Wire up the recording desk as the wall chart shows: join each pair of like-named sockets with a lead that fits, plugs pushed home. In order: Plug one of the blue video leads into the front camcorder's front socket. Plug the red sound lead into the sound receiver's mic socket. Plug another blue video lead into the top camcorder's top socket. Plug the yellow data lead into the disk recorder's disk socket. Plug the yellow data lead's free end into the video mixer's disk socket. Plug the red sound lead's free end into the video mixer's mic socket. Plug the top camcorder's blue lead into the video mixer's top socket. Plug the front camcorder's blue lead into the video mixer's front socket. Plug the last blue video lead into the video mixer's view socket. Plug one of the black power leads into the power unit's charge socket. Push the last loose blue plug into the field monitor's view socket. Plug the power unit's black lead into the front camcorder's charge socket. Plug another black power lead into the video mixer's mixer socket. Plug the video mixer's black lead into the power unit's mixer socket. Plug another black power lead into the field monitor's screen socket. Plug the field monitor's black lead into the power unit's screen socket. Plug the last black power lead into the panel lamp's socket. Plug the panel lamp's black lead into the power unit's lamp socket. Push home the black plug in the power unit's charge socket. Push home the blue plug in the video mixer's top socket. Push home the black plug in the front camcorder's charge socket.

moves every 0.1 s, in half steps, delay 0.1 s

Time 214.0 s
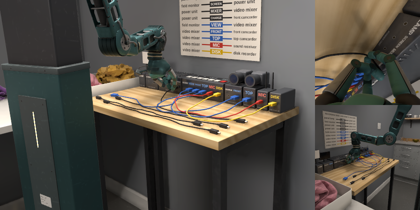C515 R511581618541583537562444556015t500529605i509505651m493504652e465526550

R518492519
R518492519
hold
R511498515
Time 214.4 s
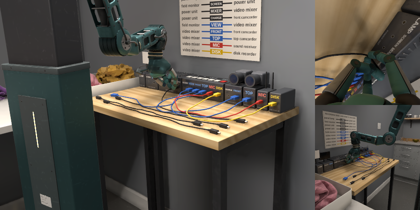C515 R512581618541583537562444556015t500529605i509505652m492504652e466526550

R510502516
R512504513
R513506512t500501501i500500501m498501500
R515504510i501500502m497502500
